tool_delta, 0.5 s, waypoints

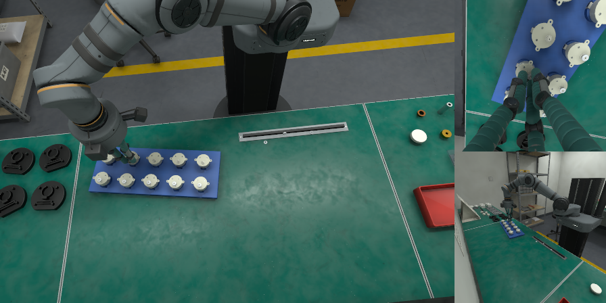R -290 666 292, 0 100 0, 89 0 -45, 9. Base. Camera 1528, -4 91 41, 100 4 0

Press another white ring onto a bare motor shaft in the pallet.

R501500505500500500498
